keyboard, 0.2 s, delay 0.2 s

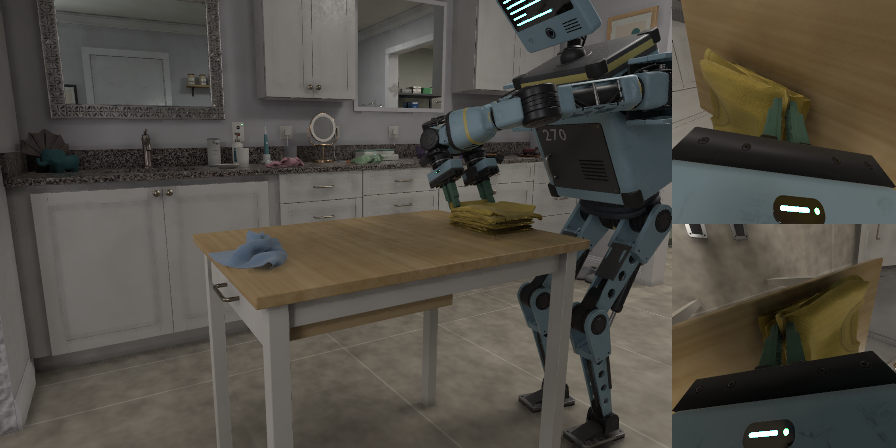R 470 191 1383, 21 89 -40, 41 -45 -79, 8. L 346 190 1317, 21 89 -40, -41 45 79, 8. Base. Camera 1017, 0 18 98, 100 1 0

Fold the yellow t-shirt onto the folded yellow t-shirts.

R> z6 L> a1 w1 z6
